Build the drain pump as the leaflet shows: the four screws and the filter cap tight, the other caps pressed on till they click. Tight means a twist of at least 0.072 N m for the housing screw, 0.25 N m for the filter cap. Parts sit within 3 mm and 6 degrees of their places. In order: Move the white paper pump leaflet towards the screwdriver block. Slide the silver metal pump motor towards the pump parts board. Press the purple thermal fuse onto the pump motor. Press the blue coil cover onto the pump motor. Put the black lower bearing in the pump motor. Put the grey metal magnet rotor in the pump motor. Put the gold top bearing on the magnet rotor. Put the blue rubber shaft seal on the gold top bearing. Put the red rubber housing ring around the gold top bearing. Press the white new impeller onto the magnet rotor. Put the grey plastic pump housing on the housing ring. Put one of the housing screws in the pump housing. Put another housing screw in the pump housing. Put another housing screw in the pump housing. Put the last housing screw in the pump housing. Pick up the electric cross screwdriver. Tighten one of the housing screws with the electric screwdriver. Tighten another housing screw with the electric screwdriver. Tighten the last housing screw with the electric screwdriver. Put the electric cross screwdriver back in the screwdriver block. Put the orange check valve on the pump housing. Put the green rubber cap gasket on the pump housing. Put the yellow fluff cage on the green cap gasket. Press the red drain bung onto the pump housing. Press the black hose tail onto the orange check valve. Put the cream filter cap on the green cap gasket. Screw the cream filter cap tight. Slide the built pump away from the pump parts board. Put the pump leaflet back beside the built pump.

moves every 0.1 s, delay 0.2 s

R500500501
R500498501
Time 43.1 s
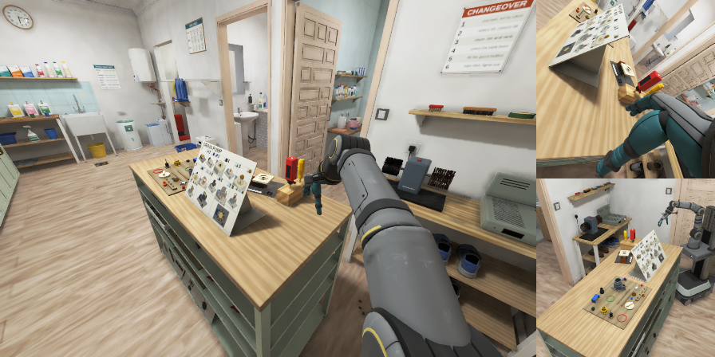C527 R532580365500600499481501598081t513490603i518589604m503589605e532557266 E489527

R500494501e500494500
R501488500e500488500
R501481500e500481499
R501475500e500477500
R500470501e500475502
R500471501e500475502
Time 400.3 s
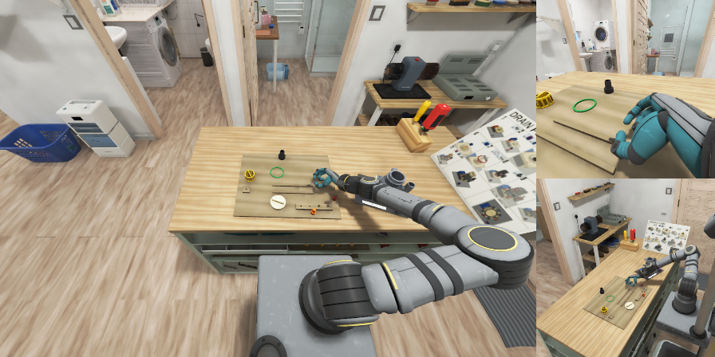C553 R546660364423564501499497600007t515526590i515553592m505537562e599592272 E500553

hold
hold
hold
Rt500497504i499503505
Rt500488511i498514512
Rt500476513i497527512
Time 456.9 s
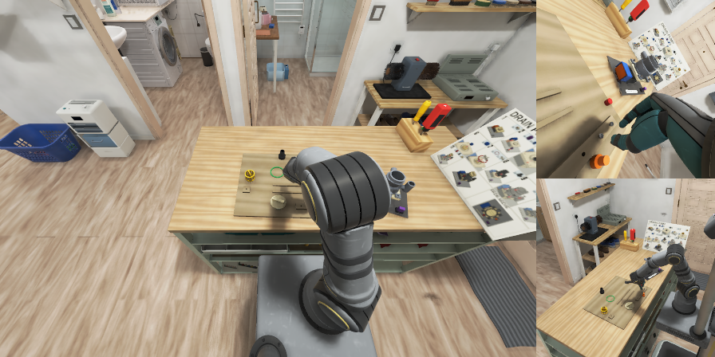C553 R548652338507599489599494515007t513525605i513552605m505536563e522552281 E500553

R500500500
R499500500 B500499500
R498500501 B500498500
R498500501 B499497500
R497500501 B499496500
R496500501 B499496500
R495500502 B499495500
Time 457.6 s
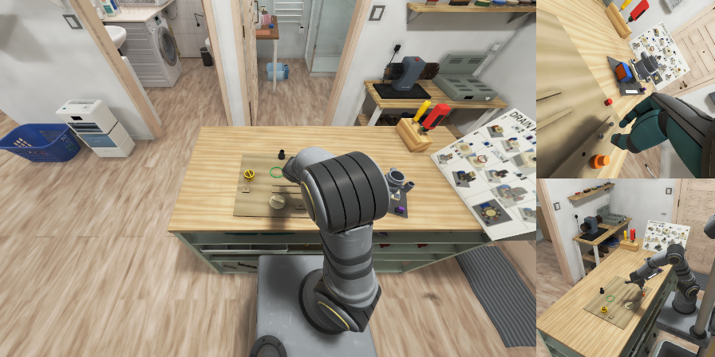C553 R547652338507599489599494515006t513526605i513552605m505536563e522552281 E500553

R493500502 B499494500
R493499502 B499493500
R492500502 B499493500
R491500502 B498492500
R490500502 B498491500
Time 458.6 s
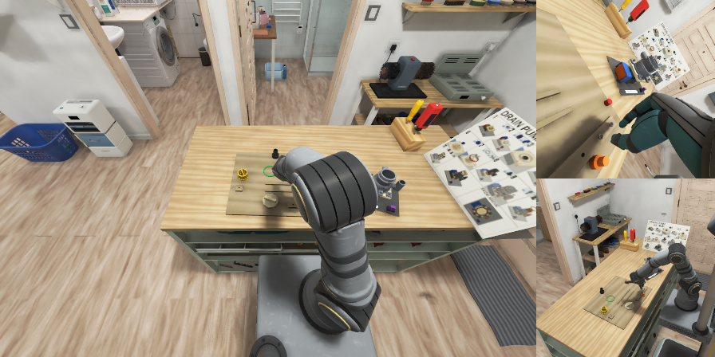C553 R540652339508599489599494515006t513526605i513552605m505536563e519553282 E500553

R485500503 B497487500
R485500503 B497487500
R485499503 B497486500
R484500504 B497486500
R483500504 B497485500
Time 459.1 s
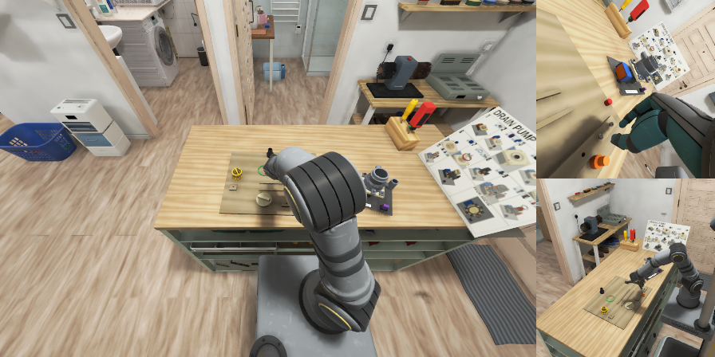C553 R533652340507599489599494515006t513526605i513552605m505536563e516554283 E500553

R482500504 B497485500
R482500504 B497485500
R482500504 B497484500
R481500504 B497484500
R482500505 B497484500
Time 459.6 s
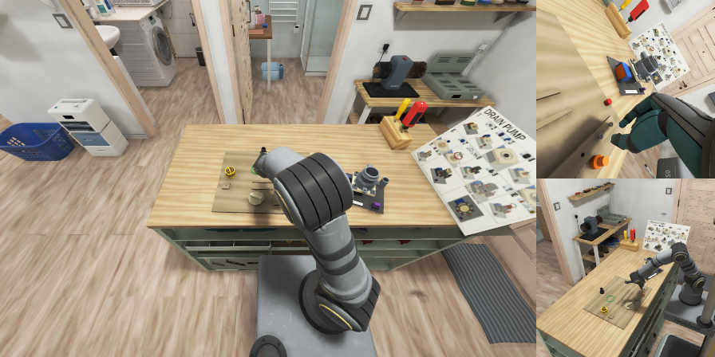C553 R525652342508599489599494515006t513526605i513552605m505536563e513556284 E500553

R481500504 B497483500
R480500504 B497483500
R481499505 B496483500
R480499505 B496483500
R480500504 B497482500
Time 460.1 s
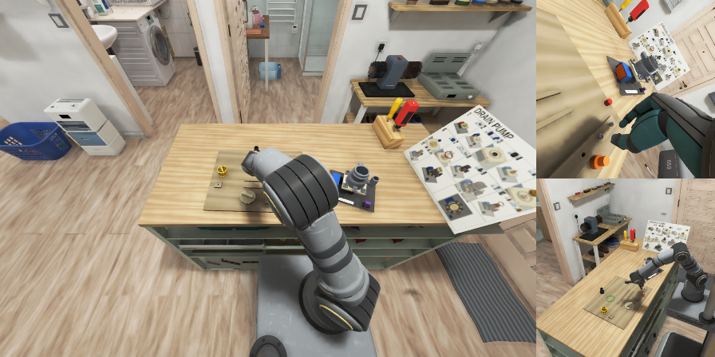C553 R516652344508599489599494515006t513526605i513552605m505536563e509559286 E500553

R480500504 B497482501
R480500505 B497483501
R480499504 B496483500
R480500505 B496483500
R480500504 B497483500
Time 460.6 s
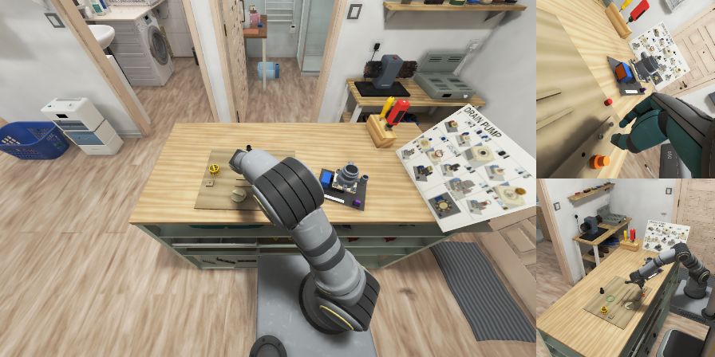C553 R507652345508599489599494515006t513526605i513552605m505536563e505562287 E500553

R480500504 B497483500
R480500505 B497483500
R481499504 B496483500
R481500504 B496483500
R481500504 B497484500
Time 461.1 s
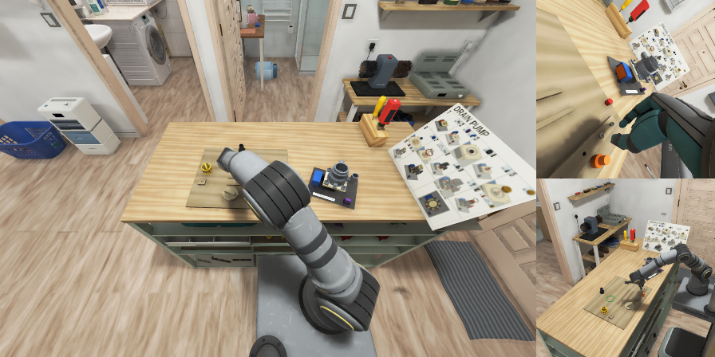C553 R498652347508599489599494515006t513526605i513552605m505536563e501566289 E500553

R482500504 B497484500
R482500505 B497484500
R483499504 B497485500
R483499504 B497485500
R483500504 B497486500
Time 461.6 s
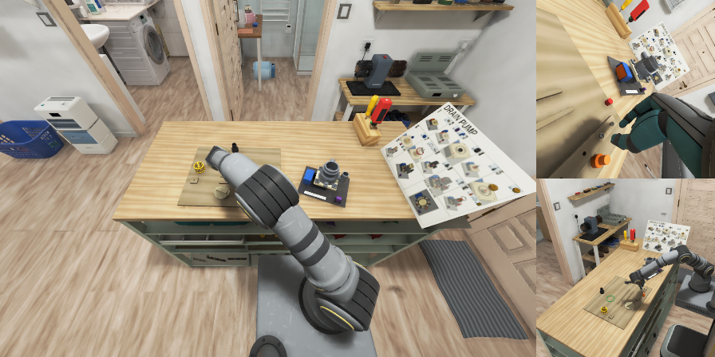C553 R489652349508599489599494515006t513526605i513552605m505536563e498570291 E500553

R484500503 B497486500
R484500503 B498487500
R486499503 B498487500
R486499504 B498488500
R487500503 B497488500
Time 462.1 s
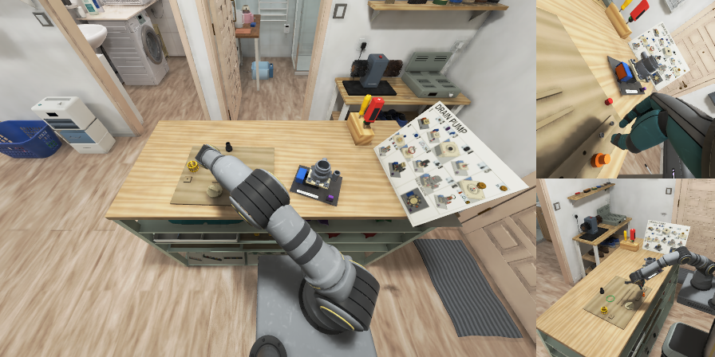C553 R481652350508599489599494515006t513526605i513552605m505536563e494575293 E500553

R488500503 B497489500
R489500502 B498489500
R489499503 B499490500
R490500503 B498491500
R491500502 B498492500
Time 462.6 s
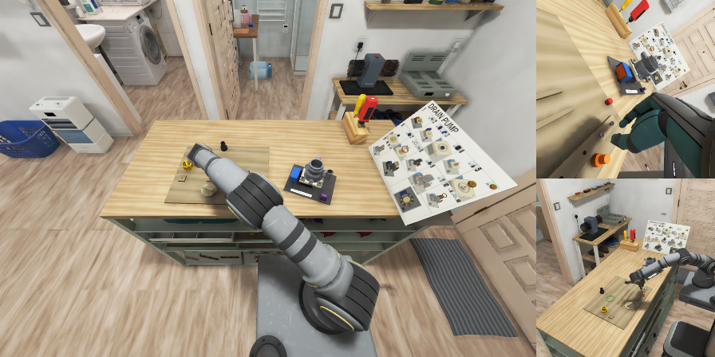C553 R475652352508599489599494515006t513526605i513552605m505536563e492580295 E500553

R492499501 B498493500
R493499502 B499493500
R493500502 B499494500
R494500502 B499494500
R495500501 B499495500
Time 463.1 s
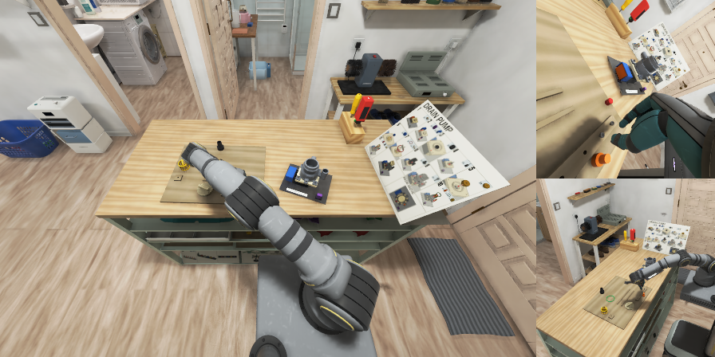C553 R470652353508599489599494515006t513526605i513552605m505536563e491584296 E500553

R496499501 B499496500
R497499501 B499497500
R498500501
B500499500
R500500501
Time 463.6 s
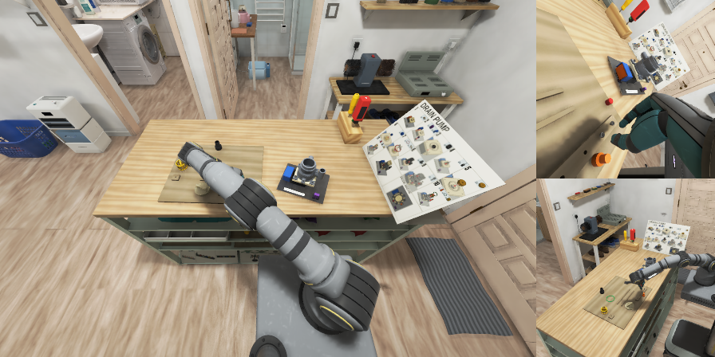C553 R468652353508599489599494515006t513526605i513552605m505536563e490587297 E500553

hold
R501499500
hold
hold
R501500500500494500500
R501500500500489500500
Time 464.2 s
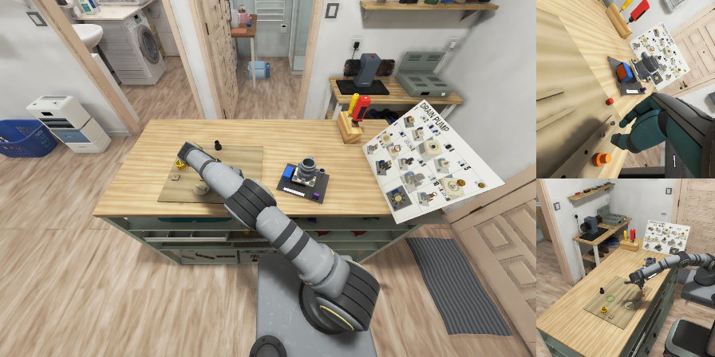C553 R467652353507599489599494515006t513526605i513552605m505536563e490588297 E500553

R501500500500483500500
R501500500500479500500
R501500500500477500500
R501500500500477500500
R501500500500477500500
